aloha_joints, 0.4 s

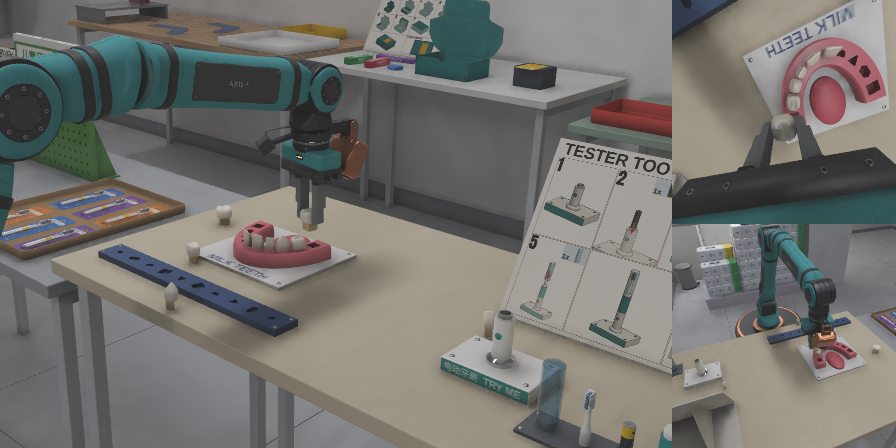R joints -16 21 79 0 80 10, 837 216 903, 0 0 -100, -10 99 0, 31. Camera 93 -993 1404, 52 78 -34, 84 -54 2
[-0.272, 0.364, 1.378, -0.002, 1.394, 0.168, 0.28]

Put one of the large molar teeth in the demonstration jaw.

[-0.284, 0.407, 1.357, -0.004, 1.374, 0.190, 0.25]
